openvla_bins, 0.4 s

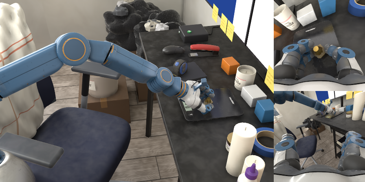R -74 274 680, 31 -53 79, 90 44 -6, 115, tips 0 -72 116, 15 70 117, -15 70 117. L 260 37 1097, 84 34 43, 0 79 -62, 21, tips 0 23 115, 15 -21 116, -15 -22 117. Camera 759, -4 -80 -60

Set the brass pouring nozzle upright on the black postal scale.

128 128 128 128 128 128 255 128 128 128 128 128 128 128 128 128 140 123 152 128 128 128 37 128 128 128 128 128 128 128 128 128
